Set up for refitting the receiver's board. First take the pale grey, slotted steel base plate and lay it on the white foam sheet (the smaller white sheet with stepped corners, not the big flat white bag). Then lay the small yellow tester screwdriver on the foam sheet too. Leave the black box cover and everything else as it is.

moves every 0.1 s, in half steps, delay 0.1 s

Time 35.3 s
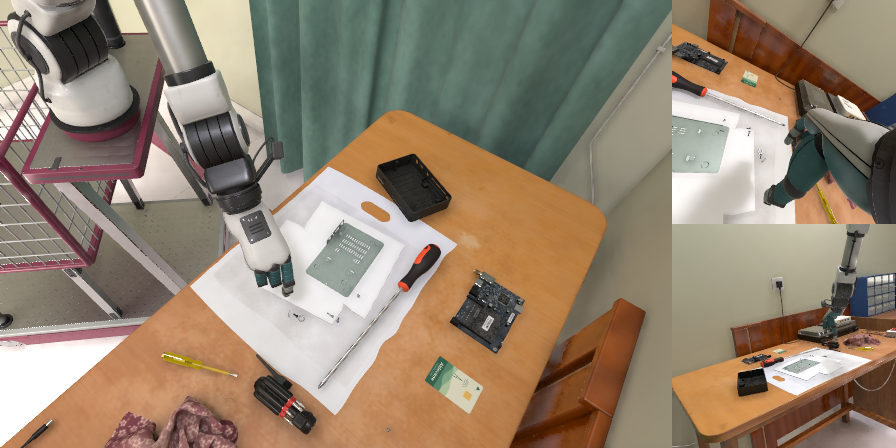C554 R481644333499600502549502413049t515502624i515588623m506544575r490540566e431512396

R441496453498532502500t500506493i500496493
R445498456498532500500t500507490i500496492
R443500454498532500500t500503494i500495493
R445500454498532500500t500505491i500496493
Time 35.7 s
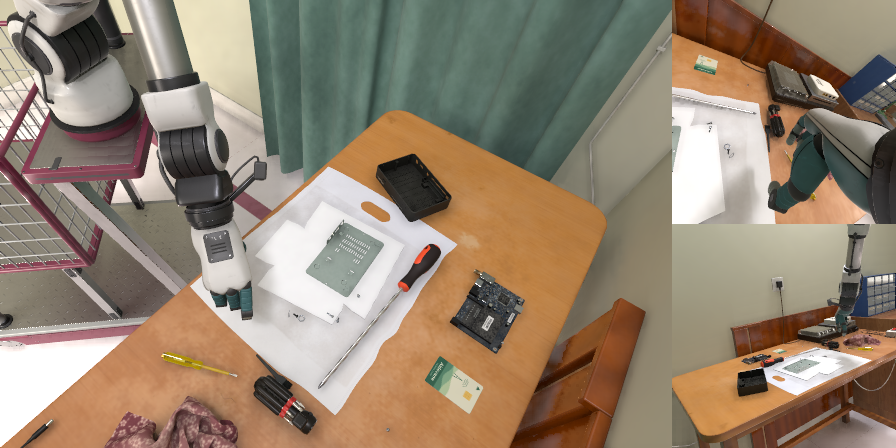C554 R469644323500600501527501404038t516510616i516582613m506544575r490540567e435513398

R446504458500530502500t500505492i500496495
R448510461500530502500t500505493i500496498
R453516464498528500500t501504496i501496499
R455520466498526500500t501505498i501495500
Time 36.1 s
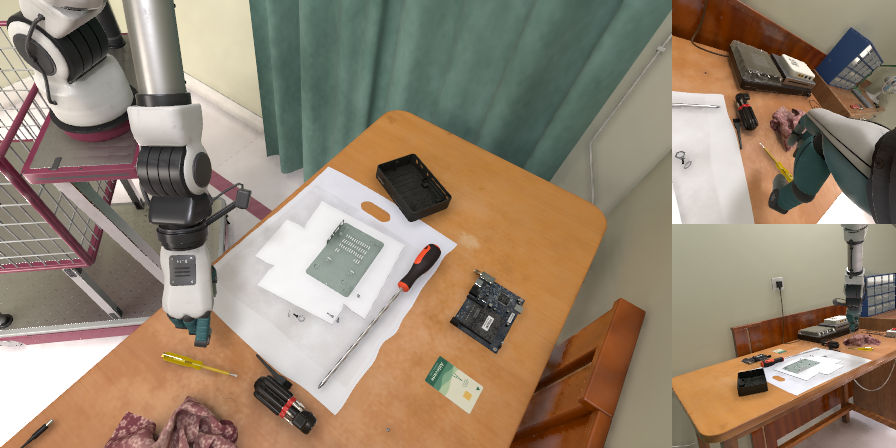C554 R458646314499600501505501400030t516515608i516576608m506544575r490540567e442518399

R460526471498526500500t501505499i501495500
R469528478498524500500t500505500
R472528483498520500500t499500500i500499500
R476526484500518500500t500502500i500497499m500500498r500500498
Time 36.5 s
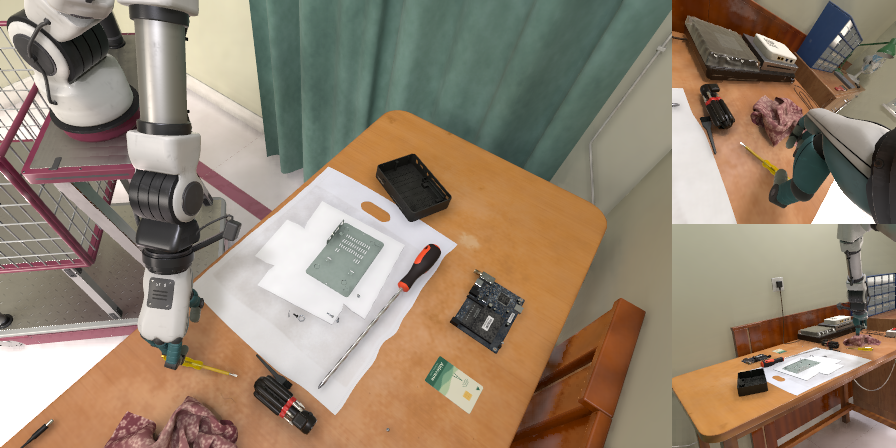C554 R451652308500600500486500401021t516521606i517571608m506544575r490540567e449525396

R482524487500514502500t500498500i500499500m500500499r500500499
R487520492498512502500t501503499i501496499m500500499r500500498
R487512494498508500500t501501500i500501501m500500501r500500501
R492506497500506500500t500502500
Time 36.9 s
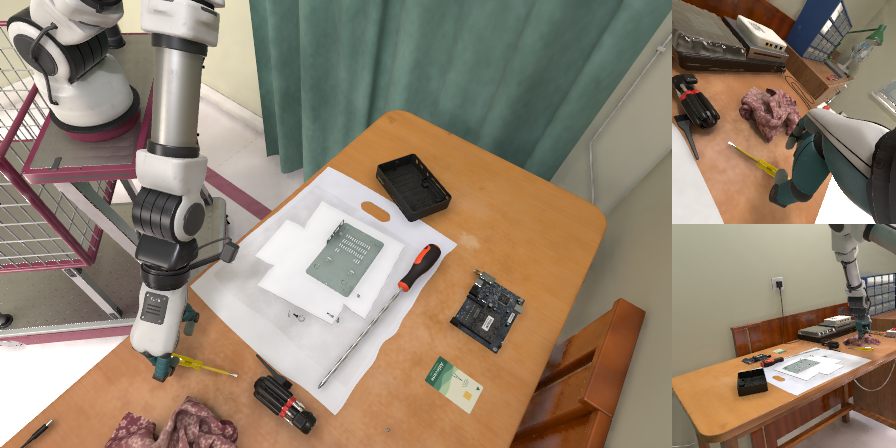C554 R448657305499600500476500403019t517522606i517569607m506544573r490540565e456533396

hold
R500500502
hold
hold
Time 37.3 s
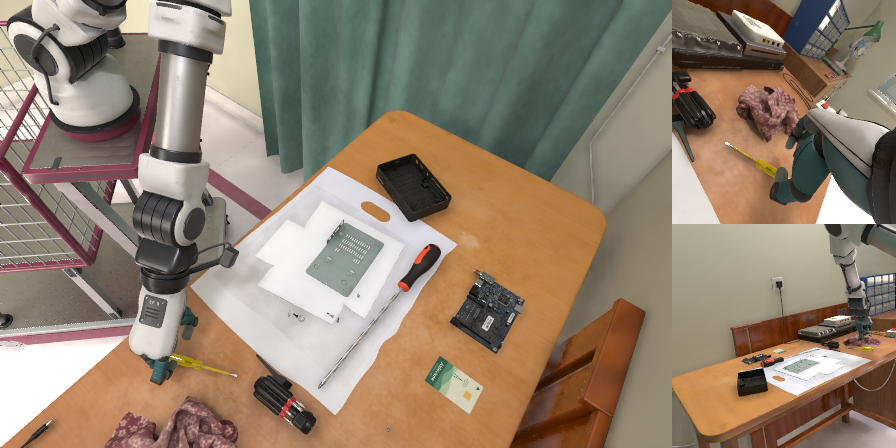C554 R447658305499600500475500403019t517523606i517570608m506544574r490540566e459535396

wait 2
R498500502
R498504502
R498512500
R498518498e476492461
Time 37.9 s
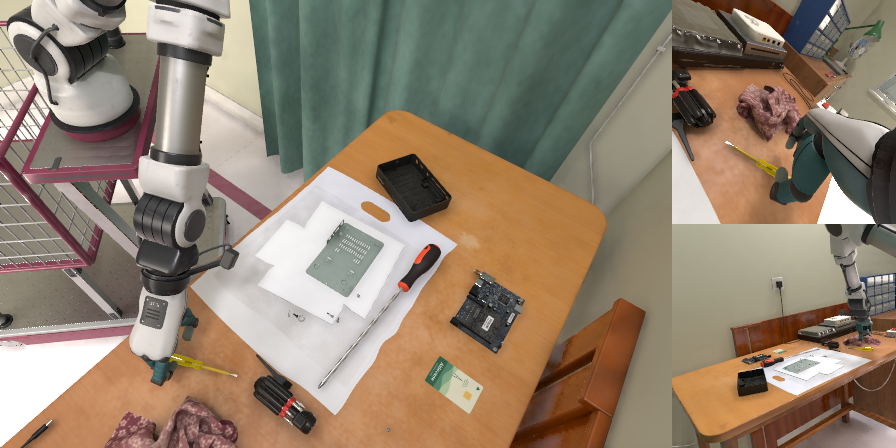C554 R447659305499600500475500403019t517523606i517570608m506544574r490540566e458535395

R496522497500498498500e468490452
R496522497e473496455
R500522500500498500500
R498520500
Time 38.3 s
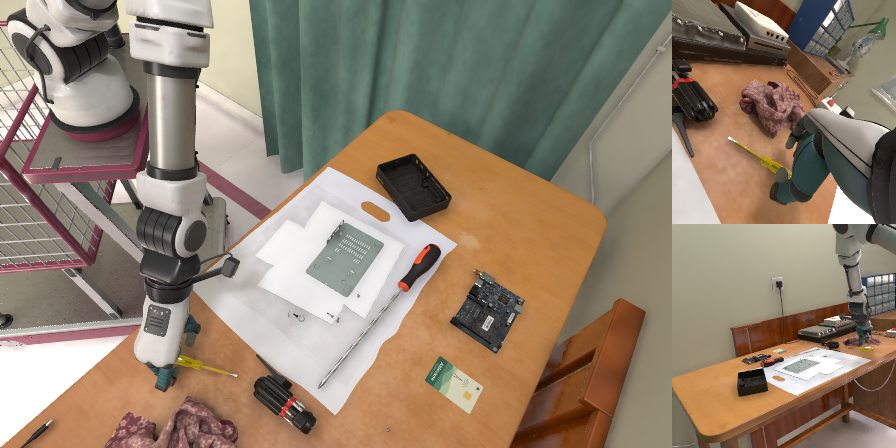C554 R447665304500600500476500403019t517523606i517570608m506544574r490540566e453534387

R498514502
R498508500
hold
R498498502
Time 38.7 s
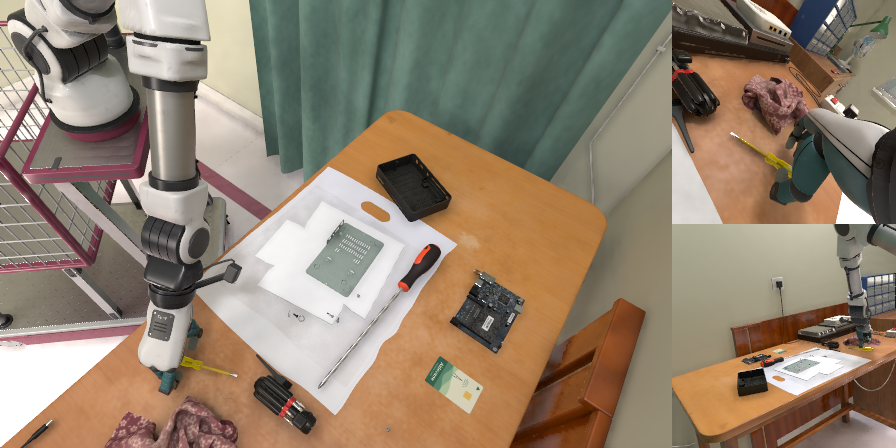C554 R447668303499600500476500403019t517523606i517570608m506544574r490540566e452535383

hold
hold
hold
R500502500
R500506500
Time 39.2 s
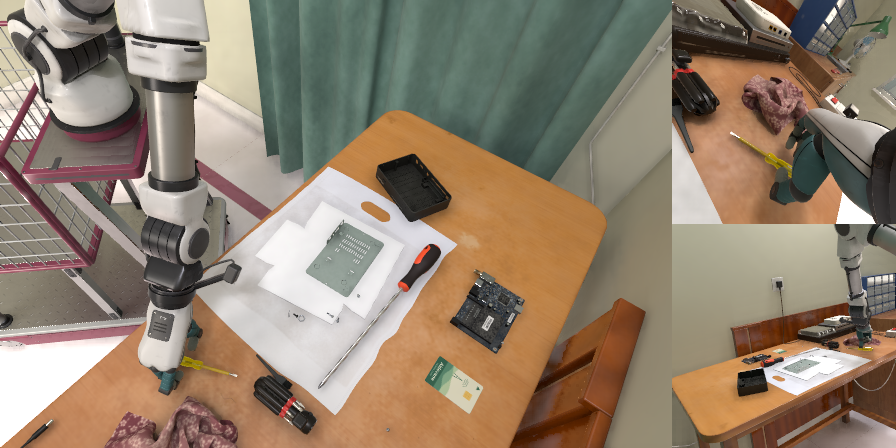C554 R447668304499600500476500403019t517523606i517570608m506544574r490540566e452535382

R500508500
R500506500
R500506500
R498506500
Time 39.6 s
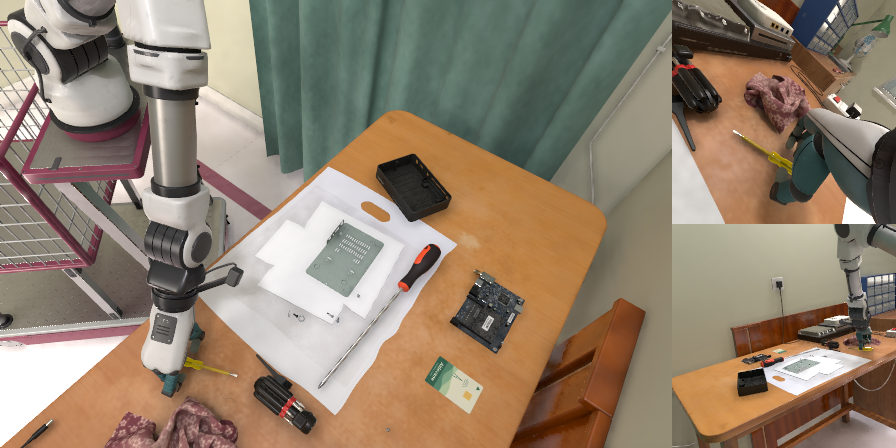C554 R448670303499600500476500403019t517523606i517570608m506544574r490540566e452537381

R498506502
R498506502
R500504502
R498502502
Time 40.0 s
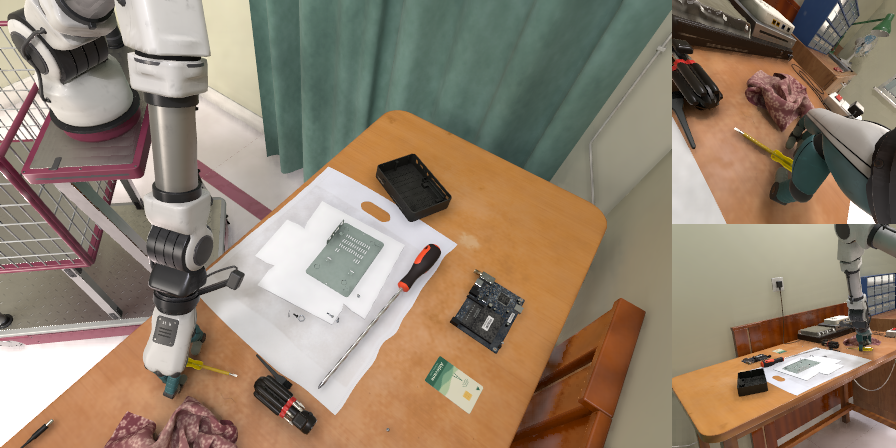C554 R448672303499600500476500403019t517523606i517570608m506544574r490540566e452538379

R498502502
R496502501
R498502502
R498496502i499502500
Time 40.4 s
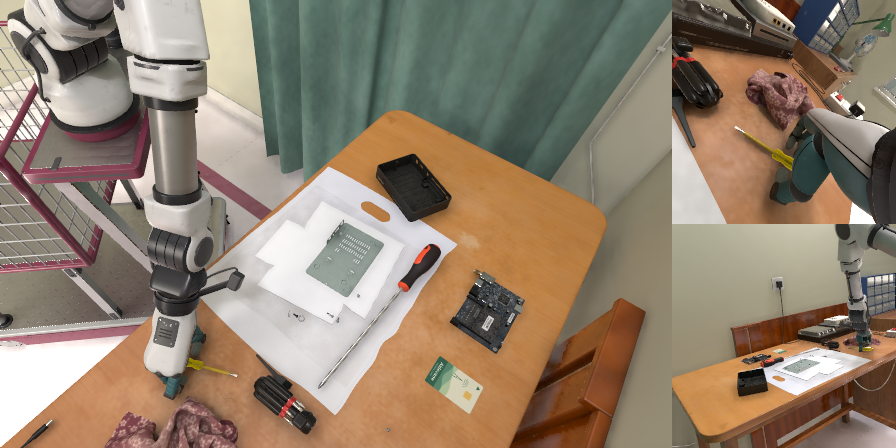C554 R448673303499600500476500403019t517523606i517570607m506544574r490540566e451538378

hold
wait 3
Ri500500501
Rt501505500i501496500
hold
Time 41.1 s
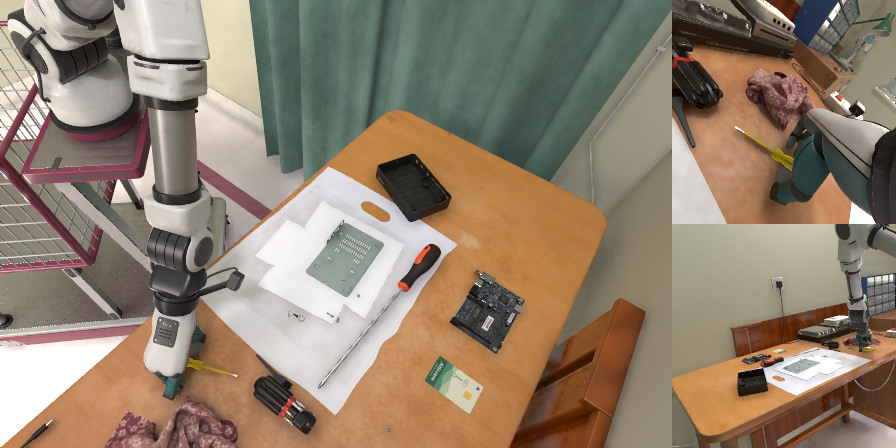C554 R448673303499600500476500403020t516523606i517571607m506544574r490540566e452538378

Ri501495500
Ri500495500
hold
Rt500501500i500495500
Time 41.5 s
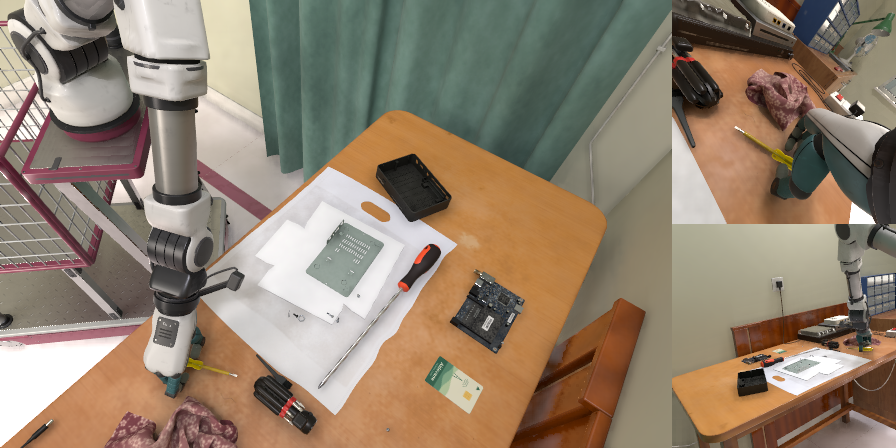C554 R448673303499600500476500403012t517528606i518565608m506544574r490540566e452538378

Rt500502500i500495500
Rt500503500
Rt500504500i500495500
Rt500504500i500495500
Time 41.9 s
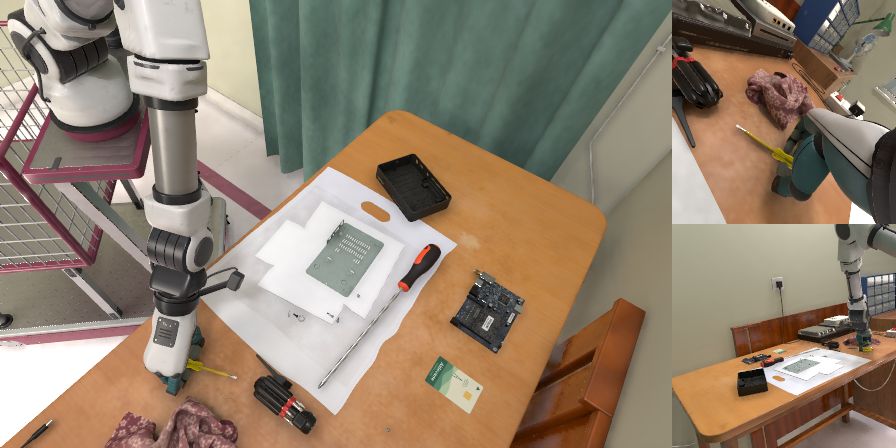C554 R448673303499600500476500403007t517530606i518561608m506544574r490540566e452538378

Ri500495500
Rt500499499i500499499
Rt501502498i501497498m500500499r500500498
Rt501504497i501496497m500500497r500500497
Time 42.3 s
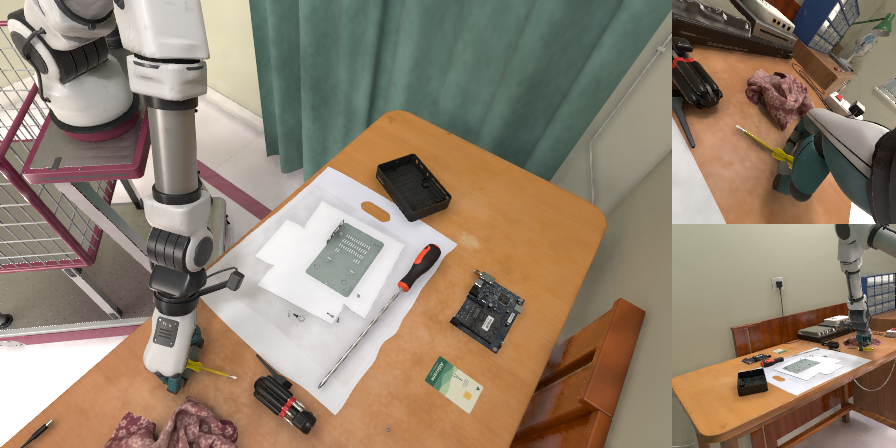C554 R448673303499600500476500403005t517531606i518558608m506544574r490540566e451538378

R498498502
Rt500505499i501494498m500500497r500500497
Rt500504499m500500497r500500497
R498498502m500500497
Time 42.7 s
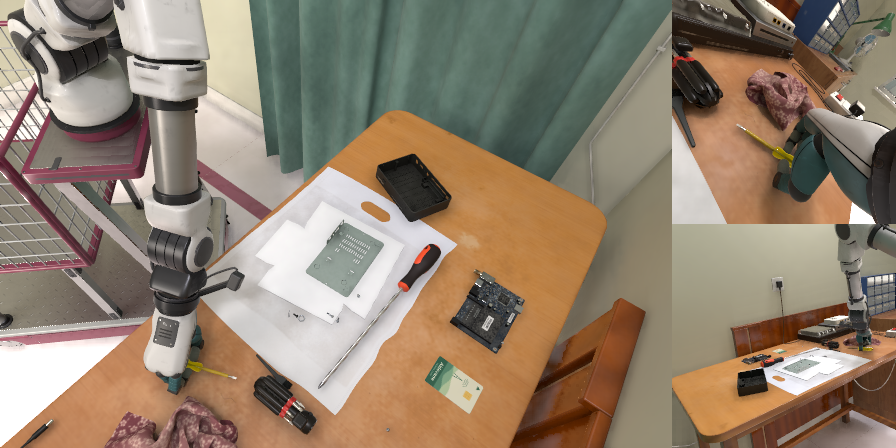C554 R448673303499600500476500403002t518533606i519558608m506544571r490540562e451538378

Rm500500497r500500497
hold
Rm500500497r500501497
hold
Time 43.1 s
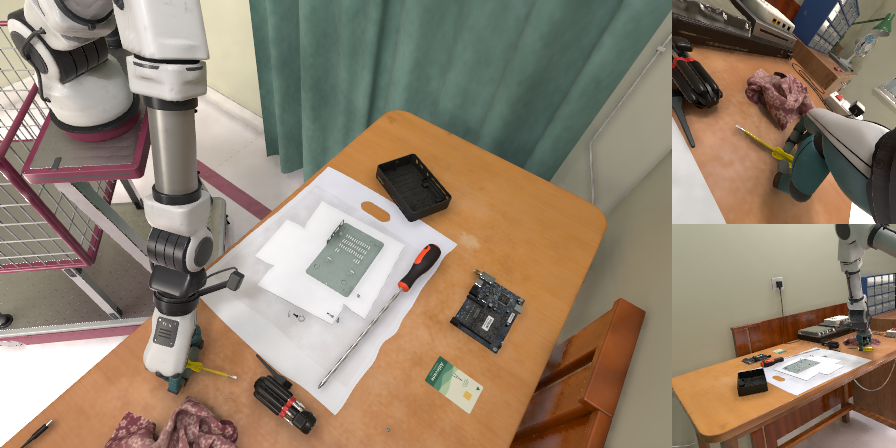C554 R448673303499600500476500403002t518533606i519558608m506544567r490540559e451538378

Rm500500497r500501498
R500498502
hold
Rm500501498r500501499
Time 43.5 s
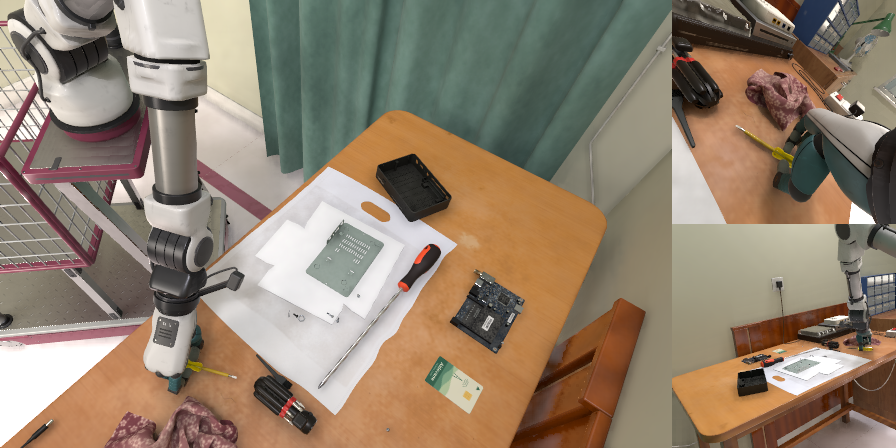C554 R448673303499600500476500403002t518533606i519558608m506544564r490541557e452538378

R498498502
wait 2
R498494502
R498490502
R498484502
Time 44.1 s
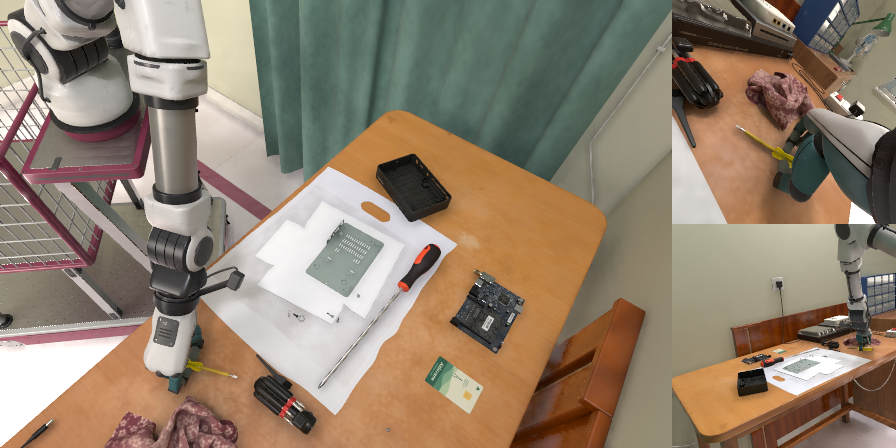C554 R448673303499600500476500403003t518533606i519558608m506545562r490542556e452538378

R498480502
R498480502
R500478500
R498478500
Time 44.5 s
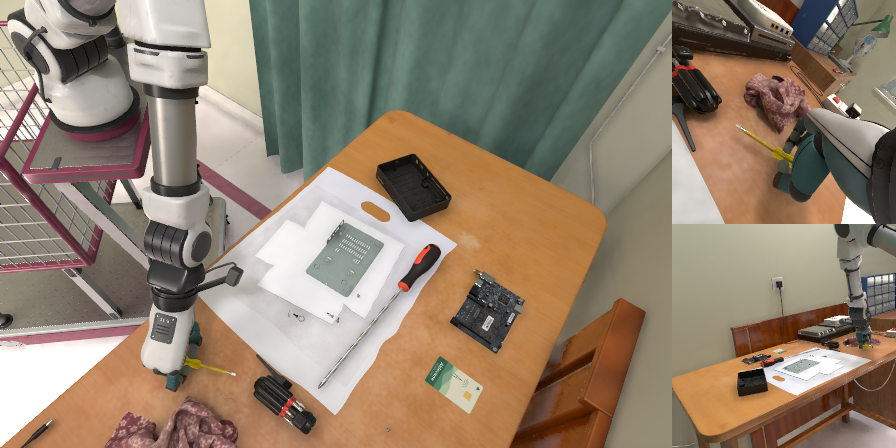C554 R448669303499600500476500403003t518533606i519558608m506545562r490542556e452537381

R500478502
R498478502
R498476502
R498480502
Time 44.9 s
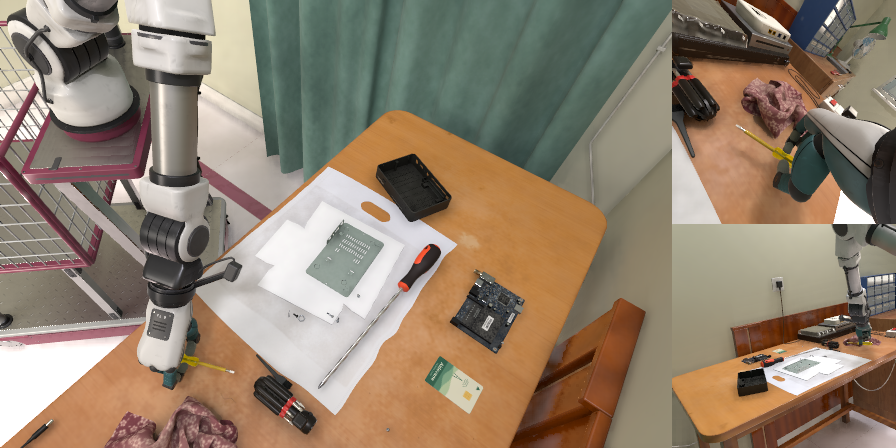C554 R448665303500600500476500403003t518533606i519558608m506545562r490542556e454535385

R498484502
R498488502
hold
hold
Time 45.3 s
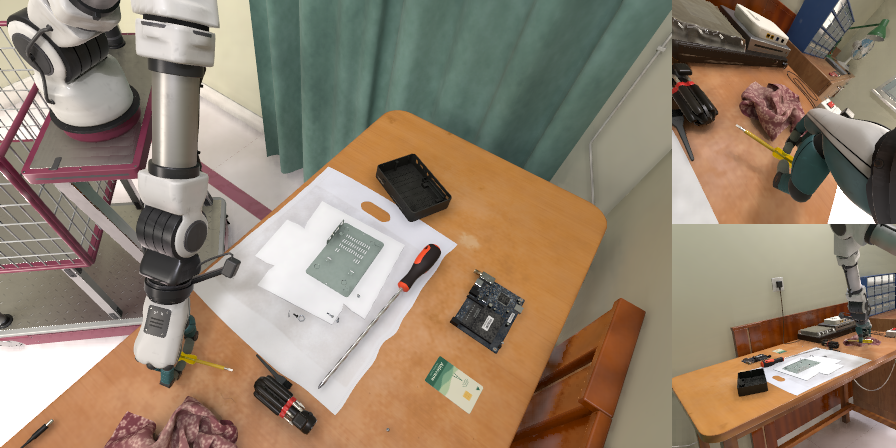C554 R448663303499600500476500403003t518533606i519558608m506545562r490542556e455535388

hold
R500496502498498500500
R501494504498496500500
R501490508500492500500
R504486513502488500500
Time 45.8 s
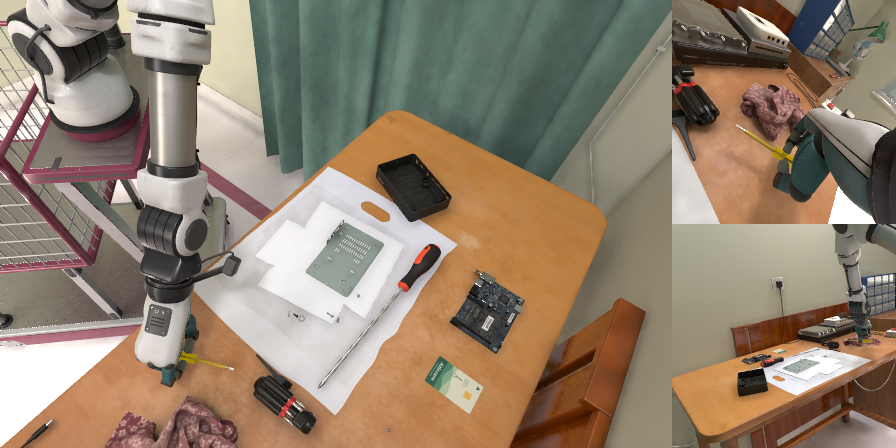C554 R448662303499600499477499403003t518533606i519558608m506545562r490542556e453533387

R506482515500486498500
R511482520500484498500
R512482522500482500500
R518484527500478500500
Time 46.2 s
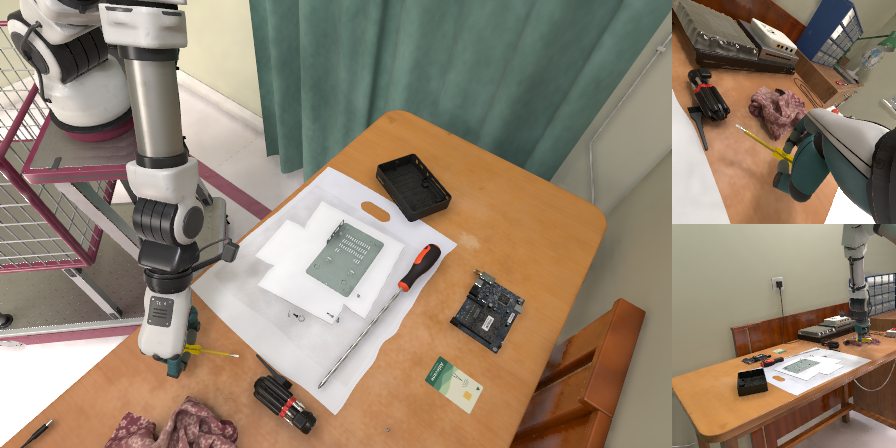C554 R450660306500600500487500401003t518533606i519558608m506545562r490542556e445527385

R521484530500476498500
R523488534500474498500
R524488537500472500500
R527488541500470500500
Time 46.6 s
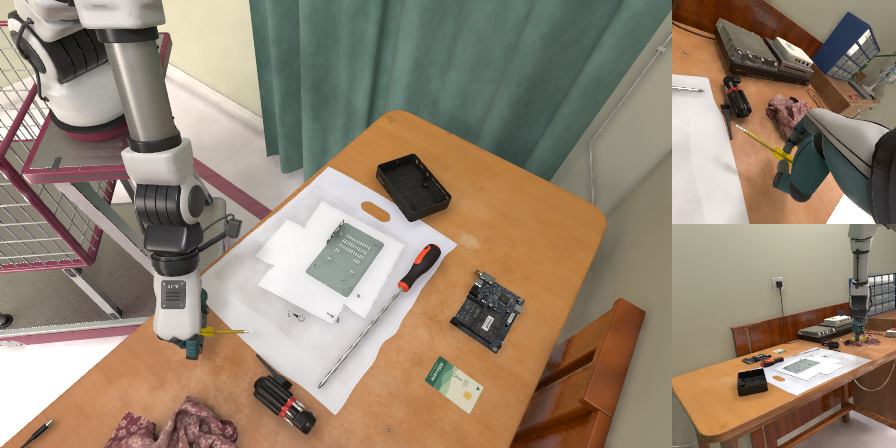C554 R455658312500600500505500400003t518533606i519558608m506545562r490542556e437521383

R529490542500470498500
R529494542500470498500
R529496544500468500500
R530496548500466500500
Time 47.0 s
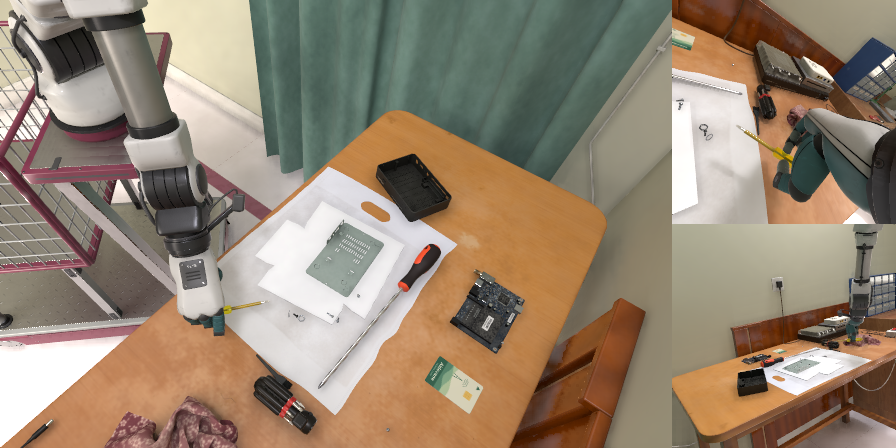C554 R461656321500600499526500404003t518533606i519558608m506545562r490542556e431518382

R532494550502468498500
R532496548502468498500
R532498548500468500500
R531498546500470500500
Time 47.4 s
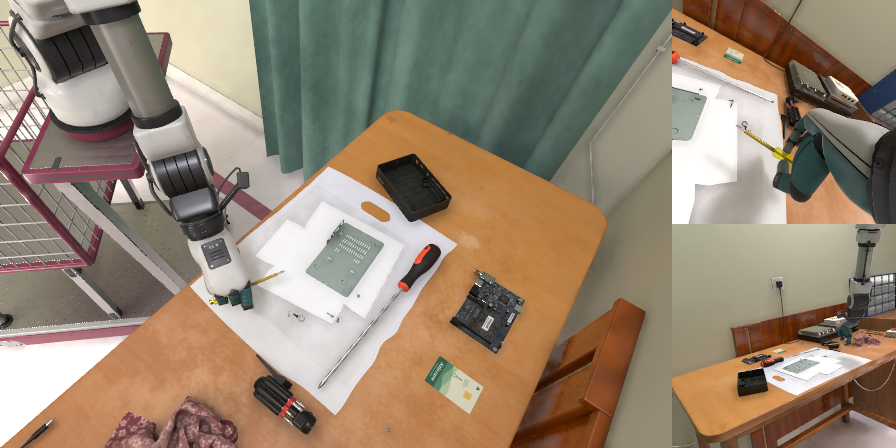C554 R468656331500600500549500413003t518533606i519558608m506545562r490542556e427516381

R532498548500470498500
R531500546500472498500
R531502546500474498500
R531504544502476500500i501494496r500501500
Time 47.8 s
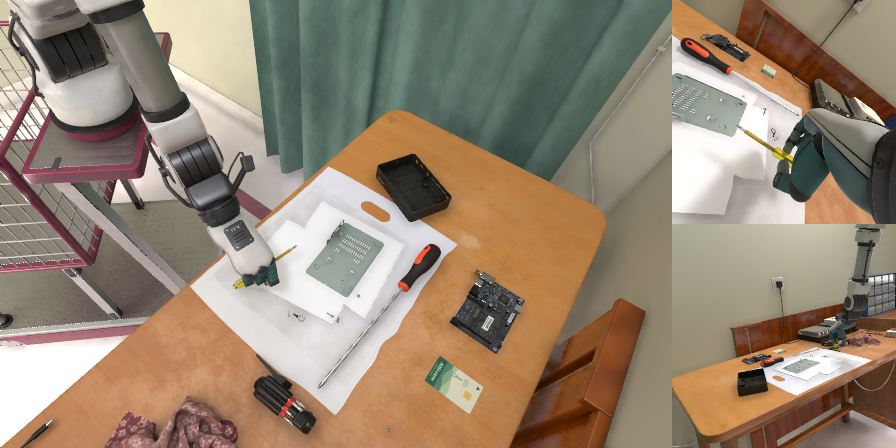C554 R475657340500600499566500425003t518533606i519558608m506545562r490542556e426516380

R527506541502478500500
R526506539500480500500
R525510535500484498500
R523514532500486498500e515516486
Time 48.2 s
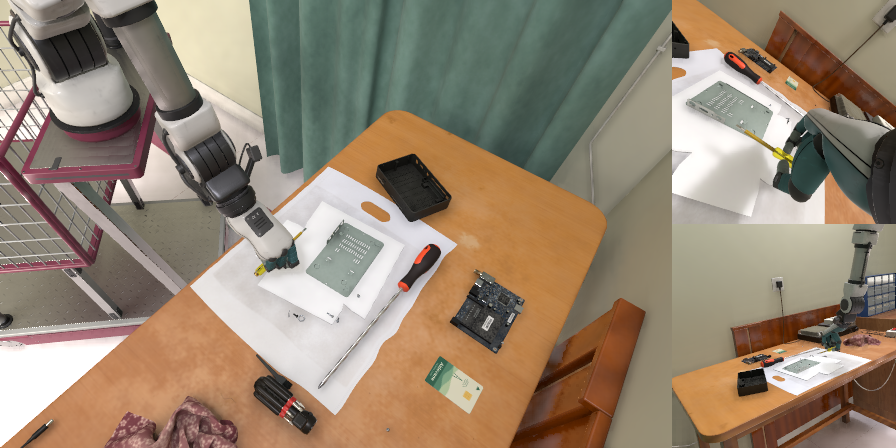C554 R482658349499600500578500437003t518533606i519557608m506545562r490543556e428517380

R518518527500490500500
R514520523500492500500
R513520520
R509518518
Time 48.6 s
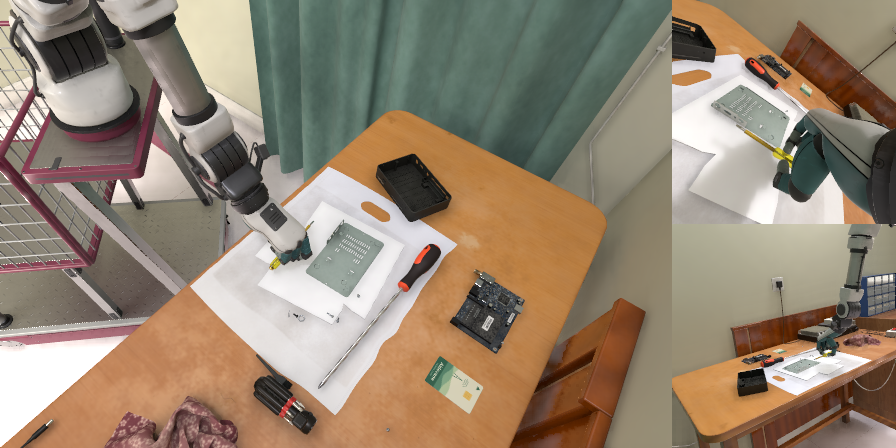C554 R486663355500600500583500444003t518533606i519557608m506545562r490543556e432521378

R508514514
R505512509
R503508507
R501502506
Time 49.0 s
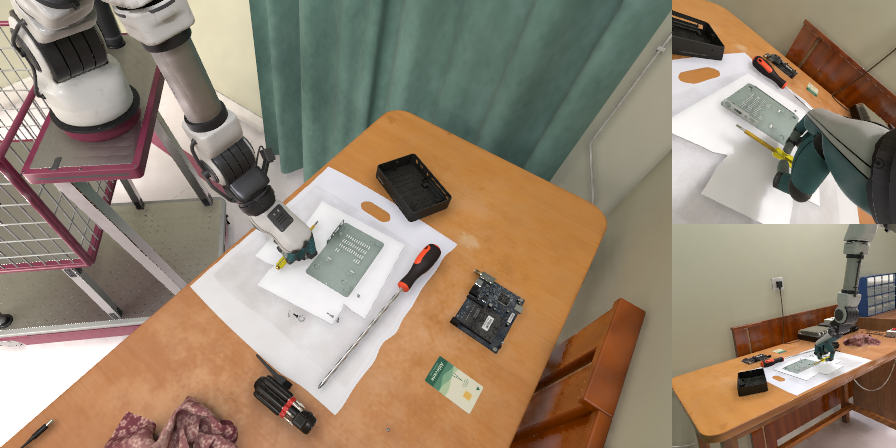C554 R488667357500600500583500444003t518533606i519557608m506545562r490543556e436524378

R499498504
hold
hold
R498500502
R498502502
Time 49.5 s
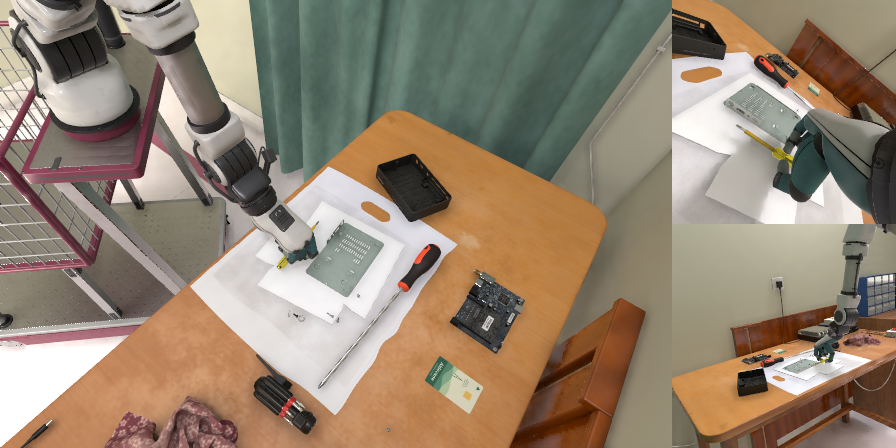C554 R489668358500600500583500444003t518533606i519557608m506545562r490543556e437525378

R498506500
R498506500
R498506502
R498504502
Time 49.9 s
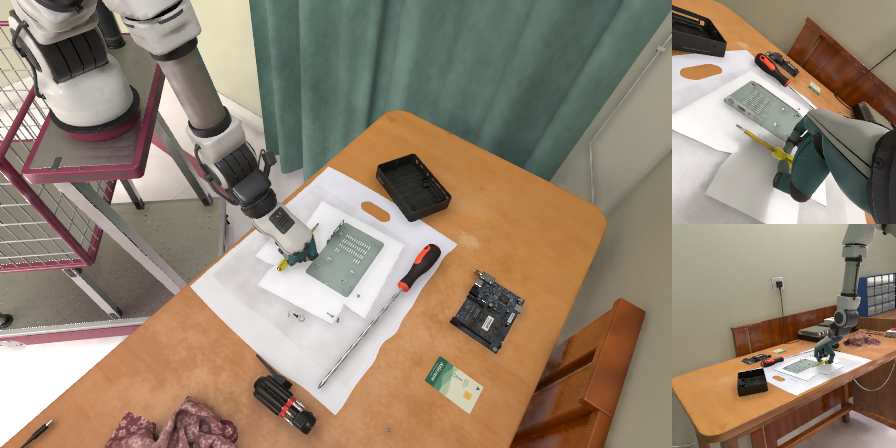C554 R489669358500600500583500444003t518533606i519557608m506545562r490543556e438526377

R498504502
R498502500
R498502502
R498502502
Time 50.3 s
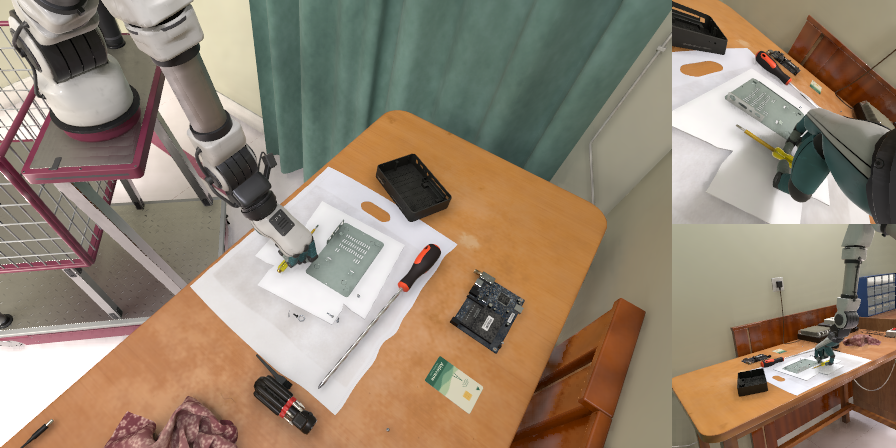C554 R489671358500600500583500444003t518533606i519557608m506545562r490543556e439527376

R500502502
hold
R498500502
R498500502
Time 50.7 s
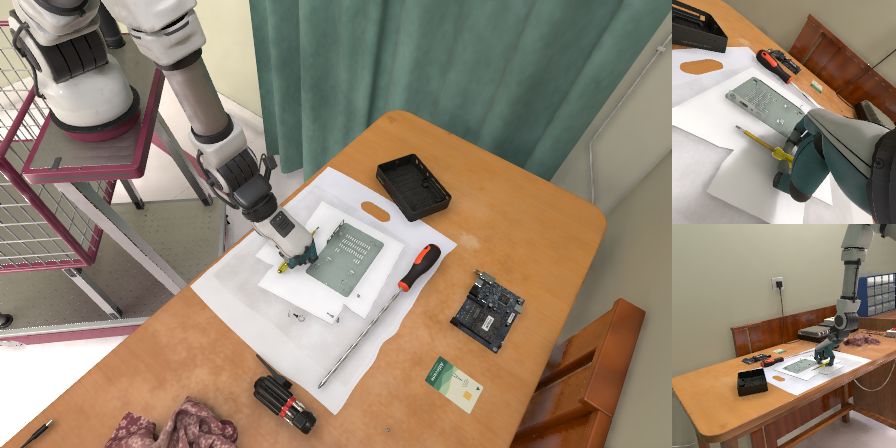C554 R489672358500600500583500444003t518533606i519557607m506545562r490543556e439528375

R498500502
R498496502
hold
hold
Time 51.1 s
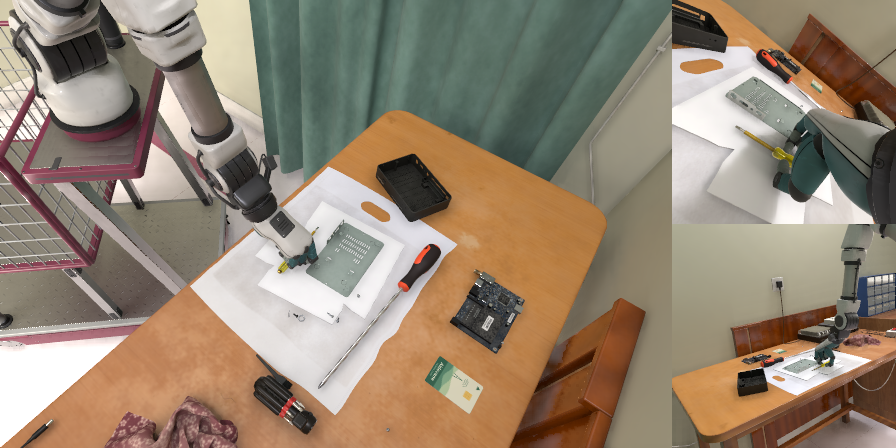C554 R489672358500600500583500444003t518533606i519557607m506545562r490543556e439528375

hold
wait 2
Rt500503499i500496499
Rt500501500i500499500
Rt500498500i500502500
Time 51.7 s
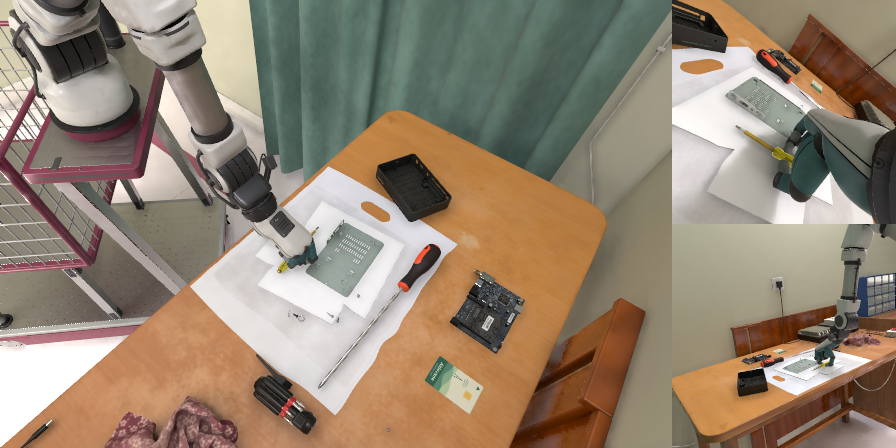C554 R489672358500600500583500444003t518533606i518558608m506545562r490543556e439528375

R498494502t500496501i500504499
Rt500495501
Rt500497500
Rt500500499i500502500m500499505r500498504
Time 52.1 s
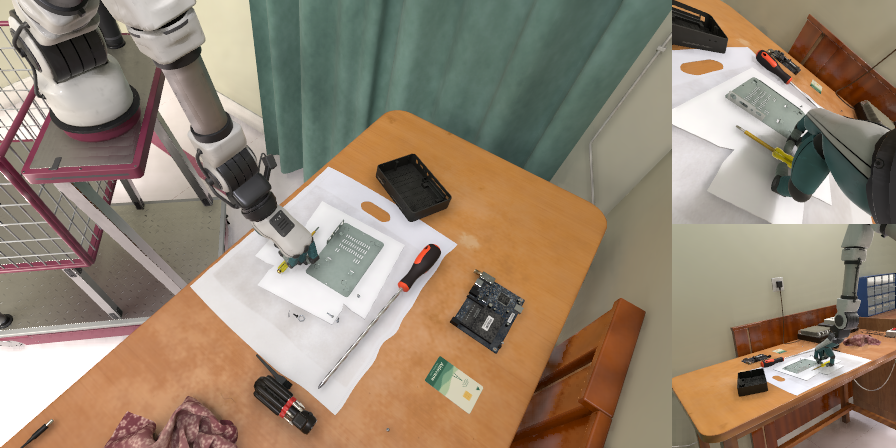C554 R489672358500600500583500444009t518529607i518561607m506545562r490543556e439528376

Rm500498507r500497506
Rt499498500i499505501m500498508r500497507
R500496500m500500506r500499506
R500494500t499496500i499505500m500501505
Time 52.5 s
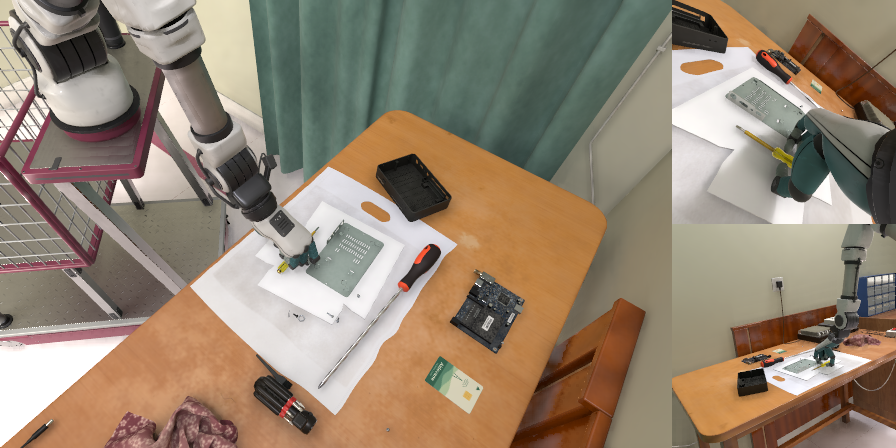C554 R489672358500600500583500444011t517528607i518565607m506543570r490540563e439528376

R498492502
R498488502r500500501
R498482502i500501500
R498476502
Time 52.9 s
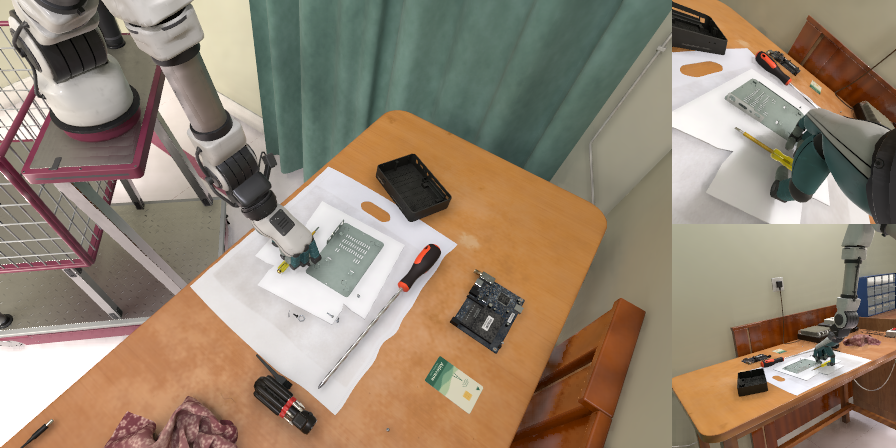C554 R489670358500600500583500444016t517525606i517569607m506544574r490540566e439527376

R498468502
R498458502t500496500i499504500
R494446501
R488436500t499492500i499509500
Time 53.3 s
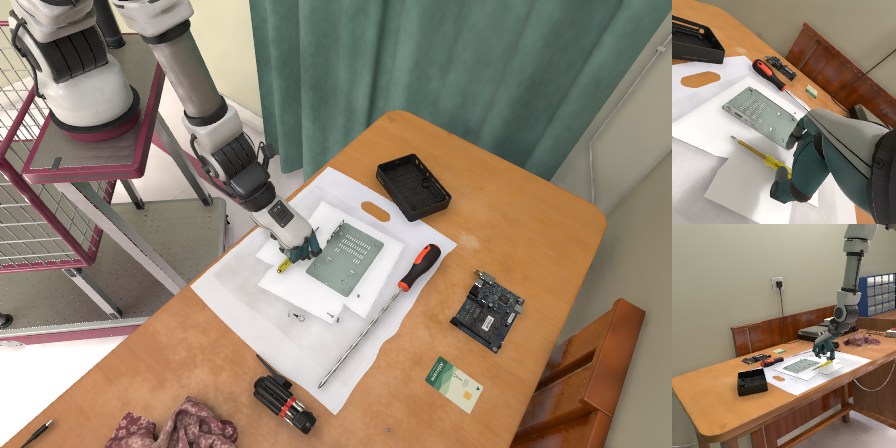C554 R489663358500600500583500444019t517523606i517571607m506544574r490540566e435522379

R482424499t498489506i498511507
R478418498t499493504i499507505
R474418500t499492510i499512514
R472418499t500494509i500506510
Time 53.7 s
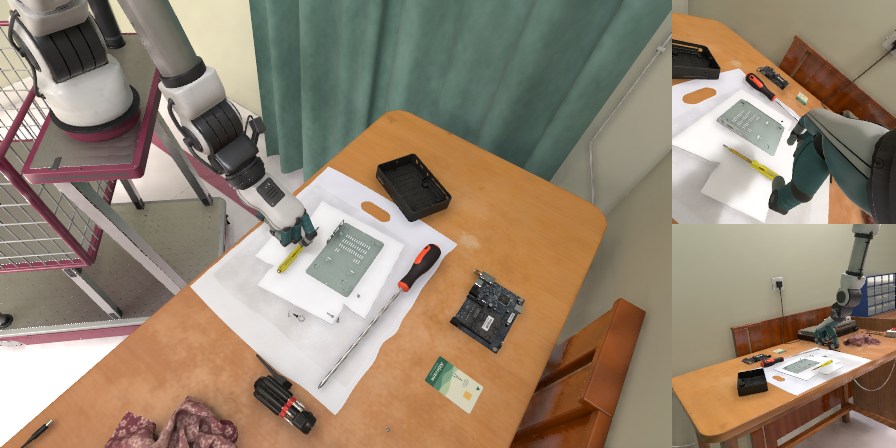C554 R485648357500600500583500444035t515513611i515582613m506544574r490540566e424512387

R474424498t500486512i500517509
R478436498t500491508i500504504
R482452499t501484503i501512500
R488464500t501488500i501508499
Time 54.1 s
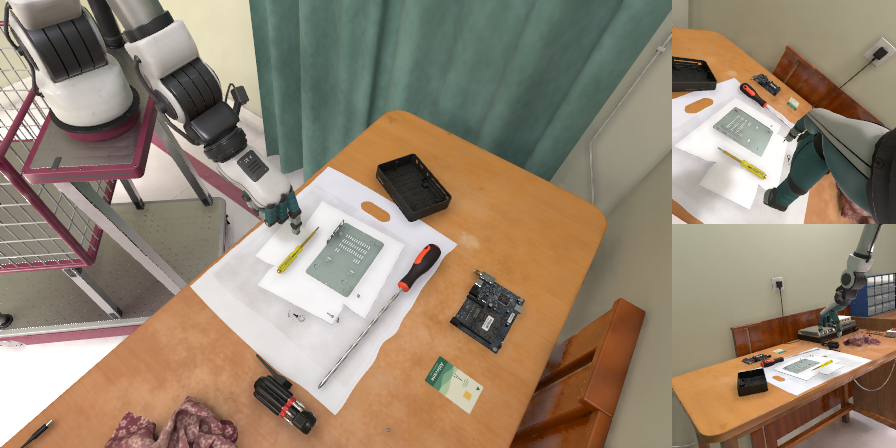C554 R480633357500600500583500444055t515500624i515596625m506544574r490540566e411503396

R492476501
R494484501t499495499
hold
hold
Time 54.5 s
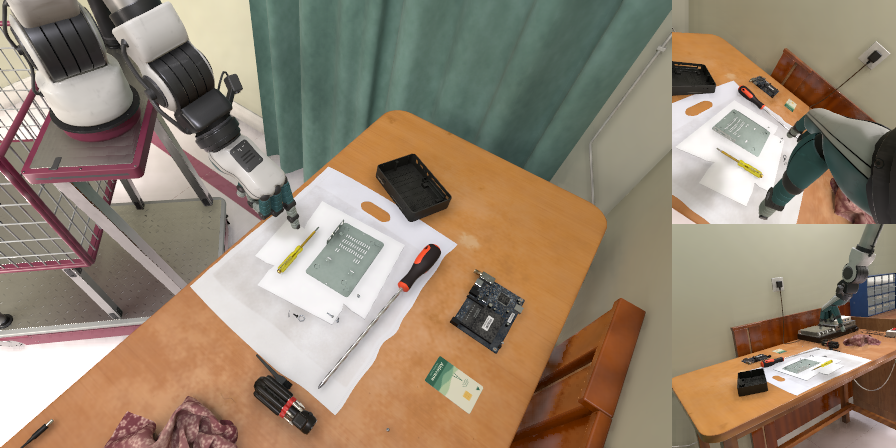C554 R479630357500600500583500444071t516488623i516605624m506544574r490540566e407500399

hold
hold
hold
hold
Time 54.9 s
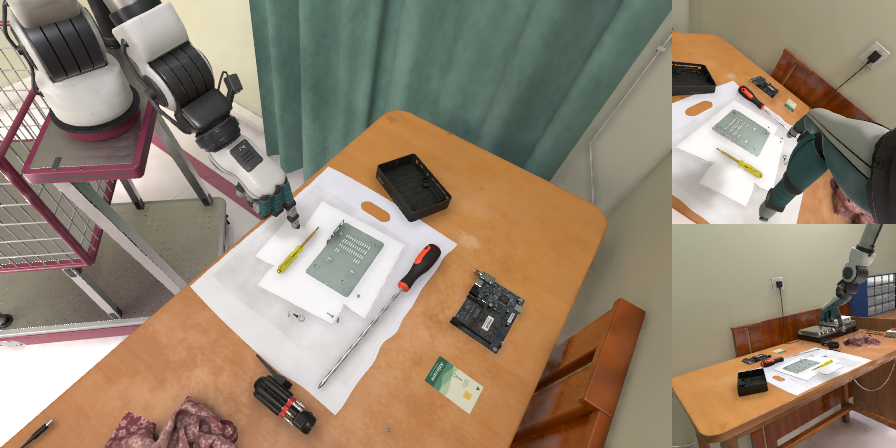C554 R479630357500600500583500444072t515488623i516605624m506544574r490540566e407500399

hold
hold
hold
hold
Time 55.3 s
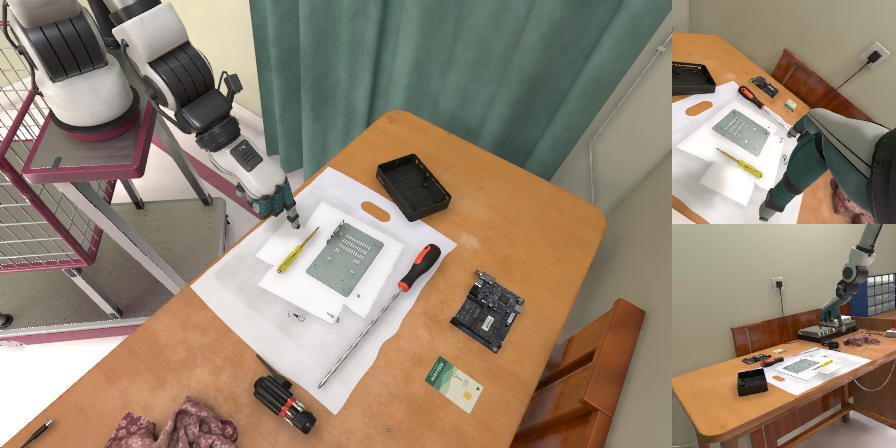C554 R479630357500600500583500444072t515488623i516605624m506544574r490540566e407500399

done
